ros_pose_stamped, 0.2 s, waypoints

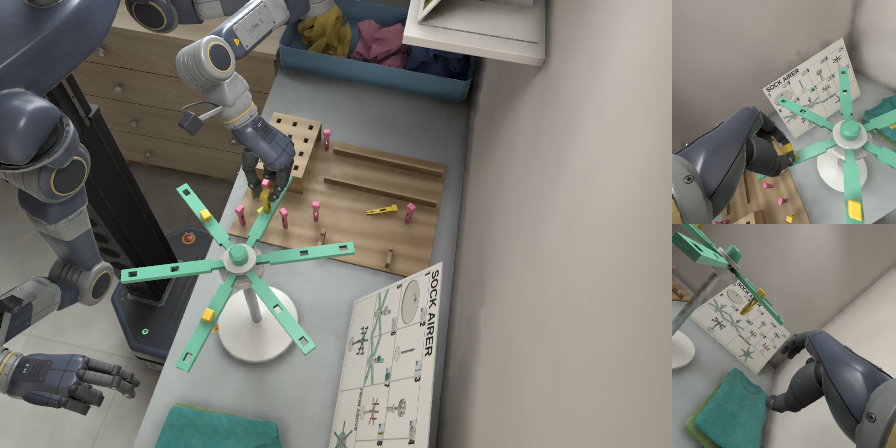R 255 -476 1050, 59 -2 -81, 80 21 57, 70, tips 15 4 125, 24 89 126, 6 89 125, -10 40 66, -21 39 60. L 402 -114 1154, -4 -25 -97, -100 8 2, 3, tips 15 -33 124, 16 -58 126, 7 -44 65, -10 -42 58, -21 -41 52. Base. Camera 623 -575 1893, -10 50 -86, 97 25 3
right_pose: {position: {x: 0.2550, y: -0.4758, z: 1.0498}, orientation: {x: 0.601, y: 0.738, z: 0.185, w: 0.246}}
right_gripper: {position: 0.0703}
right_thumb: {thumb_x: 0.0149, thumb_y: 0.0039, thumb_z: 0.1246}
right_index: {index_x: 0.0238, index_y: 0.0892, index_z: 0.1255}
right_middle: {middle_x: 0.0063, middle_y: 0.0891, middle_z: 0.1254}
right_ring: {ring_x: -0.0098, ring_y: 0.0404, ring_z: 0.0663}
right_little: {little_x: -0.0209, little_y: 0.0387, little_z: 0.0599}
left_pose: {position: {x: 0.4017, y: -0.1139, z: 1.1539}, orientation: {x: 0.673, y: -0.728, z: 0.080, w: 0.102}}
left_gripper: {position: 0.0032}
left_thumb: {thumb_x: 0.0150, thumb_y: -0.0328, thumb_z: 0.1245}
left_index: {index_x: 0.0157, index_y: -0.0578, index_z: 0.1258}
left_middle: {middle_x: 0.0067, middle_y: -0.0443, middle_z: 0.0648}
left_ring: {ring_x: -0.0098, ring_y: -0.0417, ring_z: 0.0575}
left_little: {little_x: -0.0212, little_y: -0.0413, little_z: 0.0519}
base: {forward: 0.0000, left: 0.0000, turn_left: 0.000}

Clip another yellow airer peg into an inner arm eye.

right_gripper: {position: 0.0707}
right_index: {index_x: 0.0239, index_y: 0.0893, index_z: 0.1255}
right_middle: {middle_x: 0.0063, middle_y: 0.0892, middle_z: 0.1255}
right_ring: {ring_x: -0.0098, ring_y: 0.0405, ring_z: 0.0663}
right_little: {little_x: -0.0208, little_y: 0.0387, little_z: 0.0599}
left_pose: {position: {x: 0.4017, y: -0.1134, z: 1.1480}, orientation: {x: 0.673, y: -0.728, z: 0.081, w: 0.102}}
left_gripper: {position: 0.0000}
left_thumb: {thumb_x: 0.0160, thumb_y: -0.0414, thumb_z: 0.1223}
left_index: {index_x: 0.0167, index_y: -0.0489, index_z: 0.1230}
left_middle: {middle_x: 0.0066, middle_y: -0.0442, middle_z: 0.0650}
left_ring: {ring_x: -0.0099, ring_y: -0.0411, ring_z: 0.0582}
left_little: {little_x: -0.0209, little_y: -0.0405, little_z: 0.0525}
base: {forward: -0.0001, left: 0.0000, turn_left: 0.000}
